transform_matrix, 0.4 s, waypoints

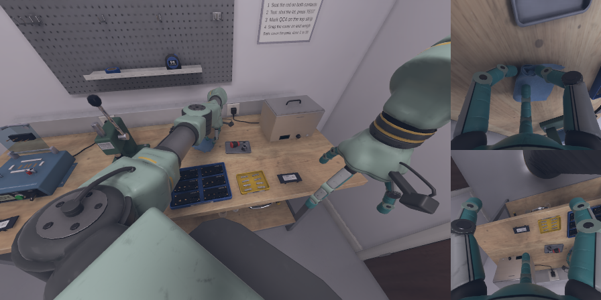R 378 -62 297, 0 0 -100, 0 100 0, 142, tips 0 -82 147, 71 41 147, -71 41 147. L 578 467 26, -23 3 -97, -54 -83 10, 34, tips 0 26 147, 22 -13 147, -22 -12 146. Camera 94 47 595, 57 39 -72, 56 -83 0
right matrix: -1.000 0.001 -0.003 0.378 0.001 1.000 -0.002 -0.062 0.003 -0.002 -1.000 0.297; gripper: 0.142; thumb: 0.000 -0.082 0.147; index: 0.071 0.041 0.147; middle: -0.071 0.041 0.147
left matrix: 0.807 -0.545 -0.229 0.578 -0.553 -0.832 0.033 0.467 -0.209 0.100 -0.973 0.026; gripper: 0.034; thumb: 0.000 0.026 0.147; index: 0.022 -0.013 0.147; middle: -0.022 -0.012 0.146

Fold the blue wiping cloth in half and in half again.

right matrix: -1.000 0.001 -0.002 0.378 0.001 1.000 -0.001 -0.063 0.002 -0.001 -1.000 0.297
left matrix: 0.808 -0.545 -0.225 0.582 -0.553 -0.832 0.031 0.466 -0.204 0.099 -0.974 0.051; middle: -0.022 -0.012 0.147
